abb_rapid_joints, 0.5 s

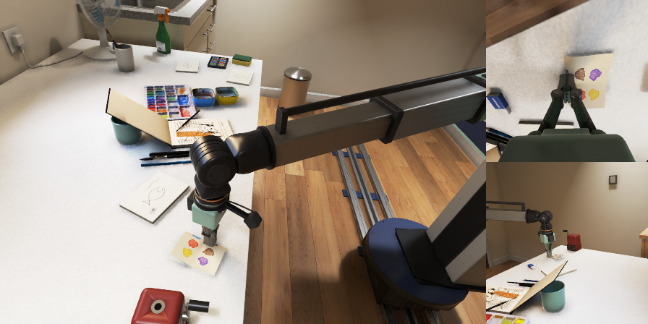R joints -26 85 236 244 0 -85 43, 894 405 16, 0 0 -100, 31 95 0, 0. Torso joints 593. Camera 844 788 564, -1 -77 -63, -99 -7 9
MoveAbsJ [-25.6,84.6,236.5,243.8,0.1,-84.6,43.4], vmax, fine, tool0;
g_MoveTo 0.0;
Set_torso [592.8];

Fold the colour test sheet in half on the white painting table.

MoveAbsJ [-25.2,85.3,239.4,246.7,0.1,-85.3,42.9], vmax, fine, tool0;
g_MoveTo 0.1;
